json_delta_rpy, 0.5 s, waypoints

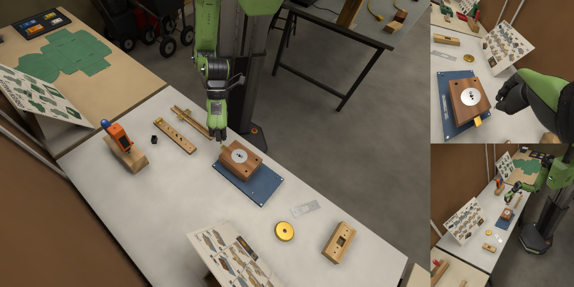R 468 -188 176, 6 5 -100, 98 -19 5, 0, tips 16 39 124, 24 55 126, 7 52 125, -10 41 61. Base. Camera 901 -270 806, -54 8 -84, 13 99 1

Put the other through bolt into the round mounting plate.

{"arm": {"position": {"x": 23.5, "y": 52.4, "z": -18.8}, "rotation": {"roll": 0.2, "pitch": -0.2, "yaw": 10.1}, "thumb": {"thumb_x": 0.4, "thumb_y": 3.8, "thumb_z": -1.1}, "index": {"index_x": -1.0, "index_y": -3.9, "index_z": -1.1}, "middle": {"middle_x": -0.1, "middle_y": -1.5, "middle_z": -0.8}, "ring": {"ring_x": 0.0, "ring_y": 0.0, "ring_z": -0.1}}, "base": {"forward": 0.1, "left": 0.0, "turn_left": 0.0}}
